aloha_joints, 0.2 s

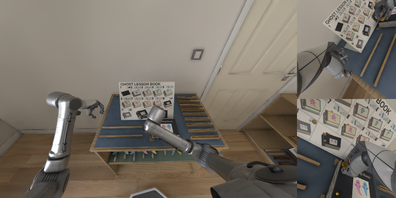R joints 22 21 -43 119 -4 -103 65, 558 -140 868, 1 0 -100, 95 -30 1, 10, tips 15 32 134, 17 68 136, 7 48 68, -11 47 60. L joints 27 20 -4 116 42 -101 -11, 617 224 954, 0 0 -100, -74 67 0, 33, tips 15 -26 135, 26 -75 135, 7 -75 136, -11 -43 71. Torso joints 758. Base. Head -12 41. Camera 138 -17 1464, 73 -15 -66, -20 -98 0
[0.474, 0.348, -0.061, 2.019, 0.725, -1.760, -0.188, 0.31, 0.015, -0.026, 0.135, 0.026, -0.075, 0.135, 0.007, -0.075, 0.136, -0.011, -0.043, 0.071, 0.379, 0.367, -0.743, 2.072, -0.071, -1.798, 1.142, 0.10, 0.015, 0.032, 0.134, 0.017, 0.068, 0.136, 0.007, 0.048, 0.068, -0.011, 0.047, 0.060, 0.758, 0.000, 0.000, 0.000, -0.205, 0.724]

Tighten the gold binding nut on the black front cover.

[0.475, 0.348, -0.062, 2.018, 0.725, -1.760, -0.188, 0.32, 0.015, -0.026, 0.135, 0.026, -0.075, 0.135, 0.007, -0.075, 0.136, -0.011, -0.044, 0.071, 0.379, 0.367, -0.742, 2.072, -0.070, -1.799, 1.141, 0.11, 0.015, 0.030, 0.134, 0.017, 0.068, 0.136, 0.007, 0.048, 0.068, -0.011, 0.047, 0.060, 0.758, 0.000, 0.000, 0.000, -0.205, 0.724]
